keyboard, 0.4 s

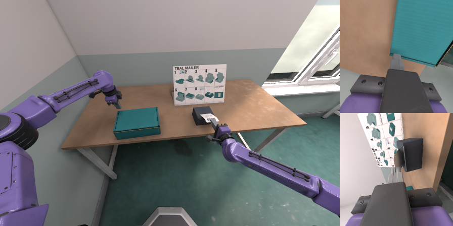R 250 496 428, -13 17 98, 2 99 -17, 0. L -316 463 523, -3 98 19, 15 19 -97, 0. Base. Head 1 45. Camera 614, 0 70 71, 100 0 0

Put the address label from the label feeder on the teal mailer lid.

R> a45 r27 s11 k1
